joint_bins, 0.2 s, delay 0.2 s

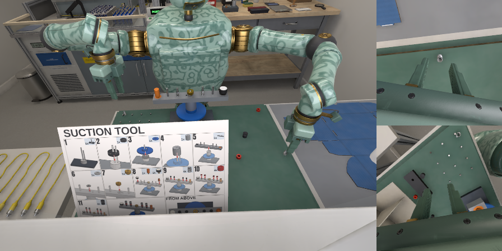R joints 137 63 -97 123 -110 125 129, 420 -272 211, 0 -1 -100, -93 36 -1, 32. L joints 114 53 -102 88 -116 102 -107, 578 338 68, 0 -1 -100, 94 -33 1, 41. Torso joints 195. Base. Camera 986 -5 577, -72 -2 -70, 2 100 -5

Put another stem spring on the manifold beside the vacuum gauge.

128 128 128 128 128 128 128 75 127 128 128 127 128 127 128 95 128 128 128 128
